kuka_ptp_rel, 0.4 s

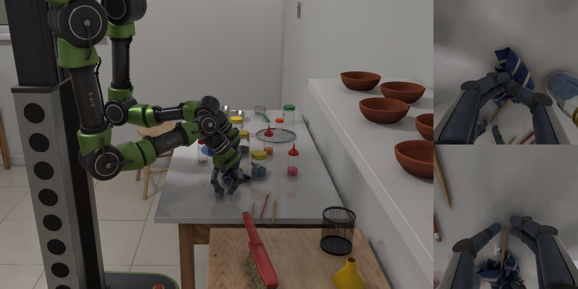R joints -38 -3 103 -25 -69 -140, 437 2 23, 0 0 -100, -100 -1 0, 14, tips 0 -16 146, 12 15 147, -12 15 147. L joints -16 -13 115 -19 -67 -150, 433 157 36, 0 0 -100, 98 21 0, 0, tips 0 2 141, 12 -3 143, -12 -7 145. Torso joints 618. Base. Camera 507 -1347 728, -7 93 -37, 100 7 -1

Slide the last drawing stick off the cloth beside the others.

R: PTP_REL {A1 -0.73, A2 0.76, A3 -0.39, A4 -0.81, A5 -1.12, A6 1.46}
L: PTP_REL {A1 1.04, A2 -0.12, A3 0.00, A4 0.62, A5 0.44, A6 -1.00}
